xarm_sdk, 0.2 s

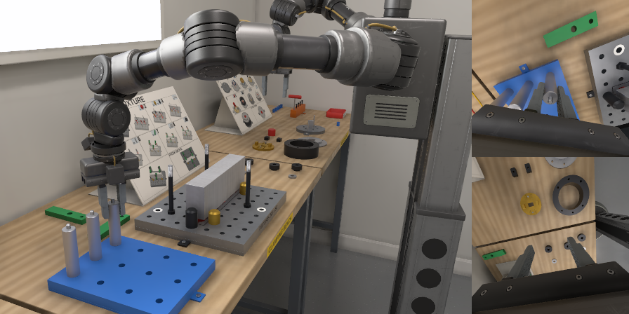R 411 -330 244, 0 0 -100, -99 12 0, 66. L 604 472 105, 0 0 -100, -67 -74 0, 24. Base. Camera 131 1215 514, 25 -92 -32, -96 -27 3
right.set_servo_cartesian([411.4, -330.3, 243.5, 180.0, -0.2, -97.1])
right.set_gripper_position(509)
left.set_servo_cartesian([603.5, 472.4, 105.0, 179.9, 0.2, -42.2])
left.set_gripper_position(188)
base.move(0.0, 0.0, 0.0)

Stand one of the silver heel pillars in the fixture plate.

right.set_servo_cartesian([411.5, -330.3, 243.5, 179.9, -0.2, -97.1])
left.set_servo_cartesian([603.7, 472.3, 107.7, 179.9, 0.1, -42.2])
left.set_gripper_position(92)
